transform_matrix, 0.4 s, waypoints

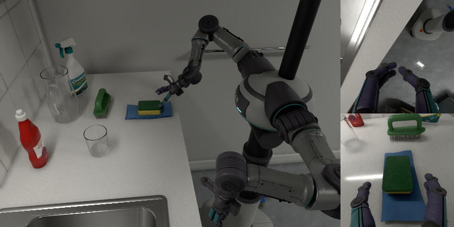R 381 -209 73, 79 0 -62, 0 -100 0, 83, tips 0 -49 96, 8 48 97, -8 48 97. L 275 380 132, -1 0 -100, -86 -51 1, 3, tips 0 8 96, 8 -7 96, -8 -7 97. Camera 431 700 715, -8 -78 -62, -99 10 1
right matrix: 0.618 0.002 0.786 0.381 0.000 -1.000 0.002 -0.209 0.786 -0.001 -0.618 0.073; gripper: 0.083; thumb: 0.000 -0.049 0.096; index: 0.008 0.048 0.097; middle: -0.008 0.048 0.097
left matrix: 0.509 -0.861 -0.008 0.275 -0.861 -0.509 -0.003 0.380 -0.002 0.009 -1.000 0.132; gripper: 0.003; thumb: 0.000 0.008 0.096; index: 0.008 -0.007 0.096; middle: -0.008 -0.007 0.097

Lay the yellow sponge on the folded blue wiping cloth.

right matrix: 0.618 -0.002 0.786 0.376 -0.002 -1.000 -0.001 -0.209 0.786 -0.001 -0.618 0.126; thumb: 0.000 -0.050 0.096; index: 0.008 0.049 0.096; middle: -0.008 0.049 0.097
left matrix: 0.509 -0.861 -0.008 0.275 -0.861 -0.508 -0.003 0.380 -0.001 0.008 -1.000 0.132; gripper: 0.004; index: 0.008 -0.006 0.097; middle: -0.008 -0.006 0.097
